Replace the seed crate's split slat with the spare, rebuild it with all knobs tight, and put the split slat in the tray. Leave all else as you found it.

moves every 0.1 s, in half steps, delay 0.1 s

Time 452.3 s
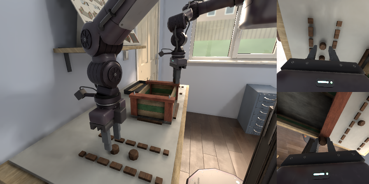C520 R550550419500600500495500600026e585454478 L478571329500600500537500593040e530456298

hold
hold
R502498501501498503514
R502498501501500503512
R502496501500500500500
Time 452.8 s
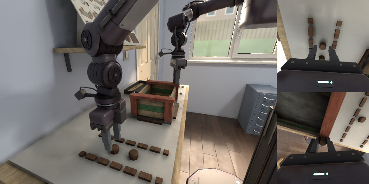C520 R550550419500600500499500600026e585454478 L478571329500600500537500593040e530456298

hold
hold
hold
hold
hold
R504500502500496500500
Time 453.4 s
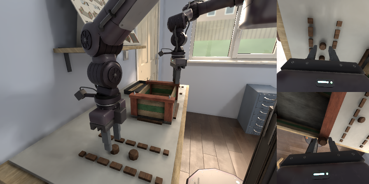C520 R550550419500600500499500600038e585454478 L478571329500600500537500593040e530456298

R504500502500478500500
R502498501500456500500
R502498501500428500500
R502498501499408502500e492474494
R504498502499400502500e489468491
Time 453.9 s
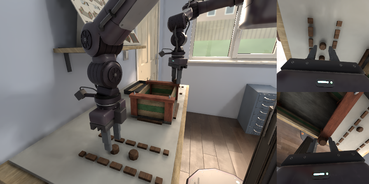C520 R550550419500600501466500594038e584452478 L478571329500600500537500593040e530456298

R504498502500398500500e488470488
R504500500500396500500e489472486
R504498500500398500500e490470484
R504498502500398500500e490470484
R502500501500398500500e490472484
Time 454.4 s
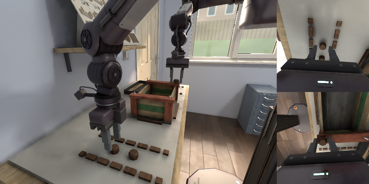C520 R550550419500600500403500525038e581443475 L478571329500600500537500593040e530456298

R503498499500398500500e490470484
R503496499499396502500e490466480
R504498502500396500500e490468478
R504498502500398500500e492470479
R504498502500398500500e493470477
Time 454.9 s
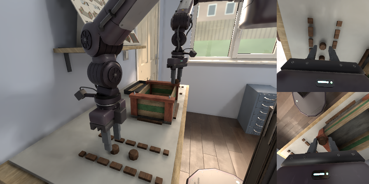C520 R550550419500600500426500433038e579434470 L478571329500600500537500593040e530456298

R504498502500402500500e492470474
R504498502500420500500e493476477
R504500502500442500500e495482482
R504500502500470500500
R502498501499490502500
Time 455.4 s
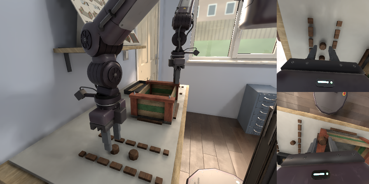C520 R550550419500600500497500400038e577427464 L478571329500600500537500593040e530456298

hold
hold
hold
R504498500500500500462
hold
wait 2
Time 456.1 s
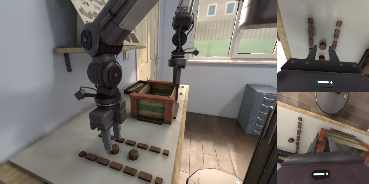C520 R550550419500600500501500400038e577426464 L478571329500600500537500593040e530456298

hold
hold
hold
hold
R502500501498522499500
R502500501498548499500
